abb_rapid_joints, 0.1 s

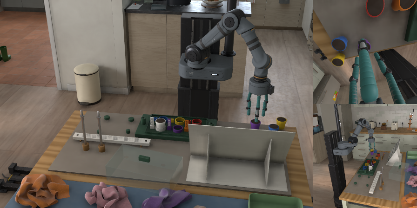R joints -5 -58 36 109 -10 40 22, 381 332 94, 0 0 -100, 50 -86 0, 67. Torso joints 830. Base. Camera 2207 186 1141, -86 -17 -48, -19 98 -2
MoveAbsJ [-4.7,-57.8,35.7,109.3,-10.3,40.5,21.7], vmax, fine, tool0;
g_MoveTo 67.2;
Set_torso [830.1];
Set_base [0.0,0.0,0.0];

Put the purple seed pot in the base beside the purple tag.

MoveAbsJ [-4.6,-57.5,37.7,108.7,-9.8,38.8,21.7], vmax, fine, tool0;
